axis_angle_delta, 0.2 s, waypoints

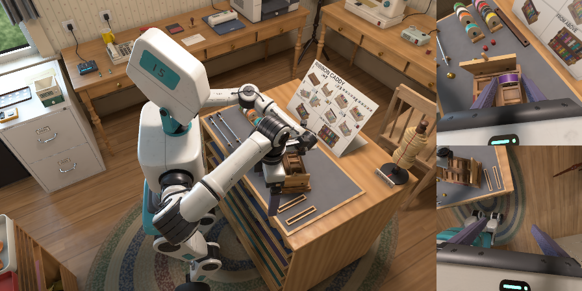R 326 -296 416, 0 0 -100, 0 -100 0, 128. L 557 133 71, 2 55 -84, 100 -5 0, 67. Base. Camera 174 -797 1212, 3 66 -75, 99 -11 -6

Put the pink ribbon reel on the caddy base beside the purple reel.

right position: 0.1 0.0 0.0
left position: -0.1 0.1 3.6; rotation: -0.82 -0.45 0.35 0.8
base: 0.0 0.0 0.0
